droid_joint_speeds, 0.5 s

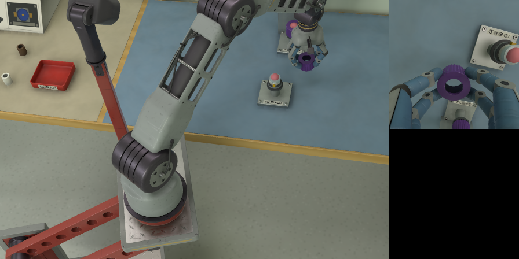R joints -38 46 83 0 52 -137, 779 403 940, 0 0 -100, -100 9 0, 33, tips 19 -25 146, 18 24 146, -18 24 146, -18 -25 146. Torso joints 445. Base. Camera 427 -897 2412, -2 60 -80, 99 -13 -11

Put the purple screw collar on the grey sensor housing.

[-0.13, -0.39, 0.66, 0.01, -0.28, -0.85, 0.85, 0.000, 0.003, 0.000, 0.000, -0.004, 0.000, 0.000, -0.005, 0.000, 0.000, 0.003, 0.000, 0.000, 0.000, 0.000, 0.000]
